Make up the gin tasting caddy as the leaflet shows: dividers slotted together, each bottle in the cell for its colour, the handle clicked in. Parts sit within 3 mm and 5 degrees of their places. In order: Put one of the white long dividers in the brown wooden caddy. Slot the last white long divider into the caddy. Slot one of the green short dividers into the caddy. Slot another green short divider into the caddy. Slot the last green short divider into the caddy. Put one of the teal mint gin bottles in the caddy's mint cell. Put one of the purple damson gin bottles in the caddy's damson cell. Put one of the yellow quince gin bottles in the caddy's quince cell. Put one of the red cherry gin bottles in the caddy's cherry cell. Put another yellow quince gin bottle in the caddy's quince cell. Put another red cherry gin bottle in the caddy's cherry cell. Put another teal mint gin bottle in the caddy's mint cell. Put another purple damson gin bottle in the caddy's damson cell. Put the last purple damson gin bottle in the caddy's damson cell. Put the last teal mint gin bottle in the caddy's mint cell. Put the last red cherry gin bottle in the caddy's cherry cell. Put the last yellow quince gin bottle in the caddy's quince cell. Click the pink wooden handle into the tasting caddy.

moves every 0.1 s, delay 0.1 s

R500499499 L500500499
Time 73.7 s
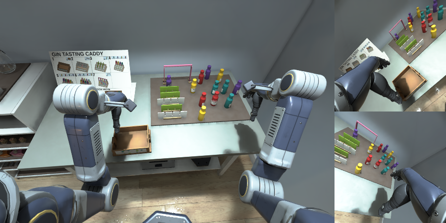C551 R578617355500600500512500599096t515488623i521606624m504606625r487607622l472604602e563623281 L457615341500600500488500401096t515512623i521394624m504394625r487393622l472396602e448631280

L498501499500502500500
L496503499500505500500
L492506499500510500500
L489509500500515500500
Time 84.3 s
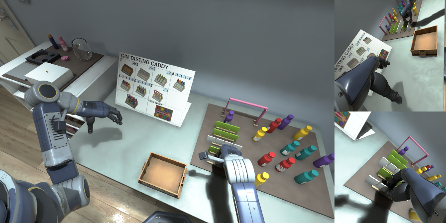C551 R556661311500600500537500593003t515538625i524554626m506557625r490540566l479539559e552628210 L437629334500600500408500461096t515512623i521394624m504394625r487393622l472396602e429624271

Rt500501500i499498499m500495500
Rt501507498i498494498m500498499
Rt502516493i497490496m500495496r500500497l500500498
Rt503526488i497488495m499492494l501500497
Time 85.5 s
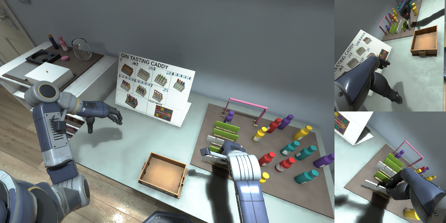C551 R556651311500600501537500593000t515545623i526547624m506550623r490540559l479540553e552629212 L437629334500600500408500461096t515512623i521394624m504394625r487393622l472396602e429624271

R500483499
R501489499r500501499l500501499
hold
R501499499
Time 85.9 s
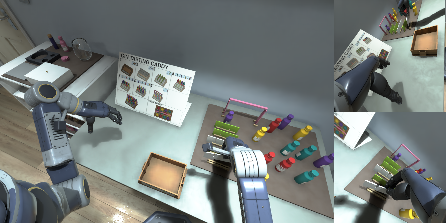C551 R556645311500600500537500593000t515545623i526547624m506550623r490541557l478541552e553630216 L437629334500600500408500461096t515512623i521394624m504394625r487393622l472396602e429624271

Rt504523489i493489495r499501499l500501499
hold
R499499499
R492499499
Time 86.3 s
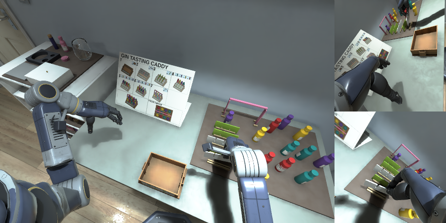C551 R556645311500600500537500593000t514545623i518548625m506550623r490542556l478542551e553630217 L437629334500600500408500461096t515512623i521394624m504394625r487393622l472396602e429624271

R484498498500501501500
R473499497499502501500
R465499497499502501500
R461499496499502502500
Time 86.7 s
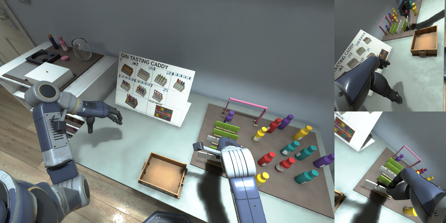C551 R547645310499600499539501592000t514545623i517548625m506550623r490542556l478542551e554630218 L437629334500600500408500461096t515512623i521394624m504394625r487393622l472396602e429624271

R461499495499502502500
R462499496499502502500t503523489r500501499
R462498496499502502500
R462498496499502502500
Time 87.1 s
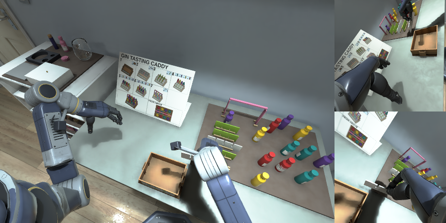C551 R530644308496600498542503591000t514545623i517548625m506550623r490542556l478542551e556631225 L437629334500600500408500461096t515512623i521394624m504394625r487393622l472396602e429624271

R461498495499502502500
R461498495499502502500
R461497495499502502500
R461497495499502502500
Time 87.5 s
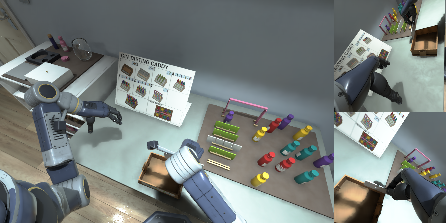C551 R513644307494600497545505589000t514545623i517548625m506550623r490543556l478542551e555631237 L437629334500600500408500461096t515512623i521394624m504394625r487393622l472396602e429624271

R463498495499501502500t502523489
R473503496500501502500
R484507497
R494507498
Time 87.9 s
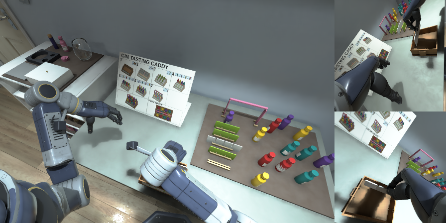C551 R499644305492600497546507588000t514545623i517548625m506550623r490543556l478542551e550630247 L437629334500600500408500461096t515512623i521394624m504394625r487393622l472396602e429624271

R499505498500500501500
R501503499t501522489i502487494m499492495
hold
R501500499
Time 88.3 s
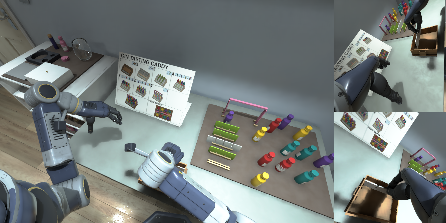C551 R498646305491600497546507588000t514545623i520548625m505550623r490543556l478542551e550630247 L437629334500600500408500461096t515512623i521394624m504394625r487393622l472396602e429624271

Ri500493497m500492496
Ri500495498
R501501499
R501502499500500501500
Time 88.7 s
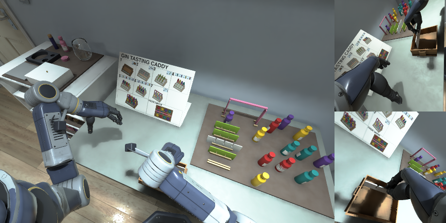C551 R498647305491600497546507588000t514545623i523548625m506550623r490543556l478542551e550630247 L437629334500600500408500461096t515512623i521394624m504394625r487393622l472396602e429624271

R501503500500501502500
R500503500500501502500t500522489i499495498m499491495
R500504500
R501504499500500501500
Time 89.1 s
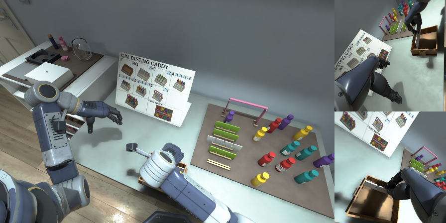C551 R497648305489599497547508588000t514545623i524548625m505550623r490543556l478542551e550630246 L437629334500600500408500461096t515512623i521394624m504394625r487393622l472396602e429624271

R501504499i498496498
R501504499
R501504499
R501503499
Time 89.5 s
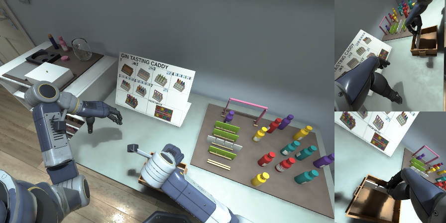C551 R497650305488599497547509588000t513545623i524548625m505550623r490543556l478542551e551631245 L437629334500600500408500461096t515512623i521394624m504394625r487393622l472396602e429624271

R501503499500500501500
hold
hold
hold
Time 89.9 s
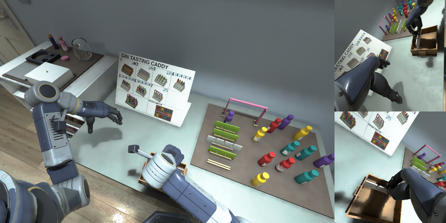C551 R497651305487599496547509588000t513545623i524548625m505550623r490543556l478542551e551631244 L437629334500600500408500461096t515512623i521394624m504394625r487393622l472396602e429624271

R501501499
R501503499501500500500
R501505499
R501507499501500500500t502522490i498494498
R501509499
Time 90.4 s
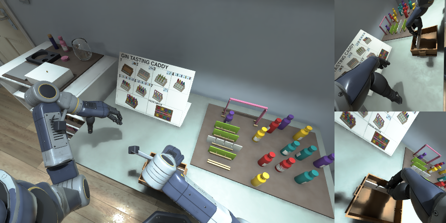C551 R497653305487599497547509588000t513545623i524548625m505550623r490543556l478542551e552631243 L437629334500600500408500461096t515512623i521394624m504394625r487393622l472396602e429624271

R501509499501500500500
R501508499
R501508498
R501508499
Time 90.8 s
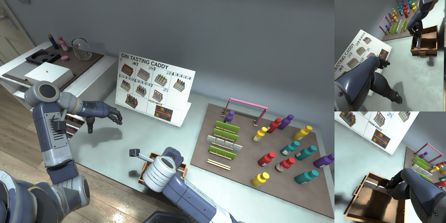C551 R498657305487599498547508588000t513545623i524548625m505550623r490543556l478542551e553631241 L437629334500600500408500461096t515512623i521394624m504394625r487393622l472396602e429624271

R501506499
R501504499
R501503499
hold
